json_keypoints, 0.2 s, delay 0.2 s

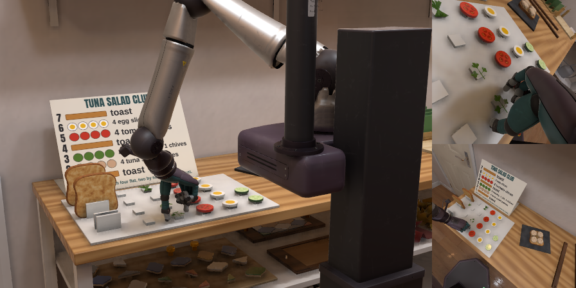R 379 214 26, 0 0 -100, 45 -89 1, 37, tips 15 11 125, 15 83 125, 7 43 74, -10 40 66, -21 39 60. Base. Camera -831 708 529, 87 -44 -24, -45 -89 -1
{"arm": {"points": [378.9, 214.8, 145.5, 366.6, 239.7, 25.3, 392.2, 188.8, 25.7], "thumb": [14.6, 10.9, 124.5], "index": [14.5, 82.7, 125.5], "middle": [6.5, 43.0, 73.9], "ring": [-10.0, 40.5, 66.0], "little": [-21.4, 39.2, 59.8]}, "base": [0.0, 0.0, 0.000]}

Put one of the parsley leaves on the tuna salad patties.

{"arm": {"points": [378.6, 213.5, 145.1, 371.8, 227.3, 25.0, 386.3, 198.6, 25.2], "thumb": [14.7, 28.6, 124.6], "index": [14.5, 66.8, 125.6], "middle": [6.5, 43.0, 74.0], "little": [-20.7, 39.3, 59.1]}, "base": [0.0, 0.1, 0.000]}
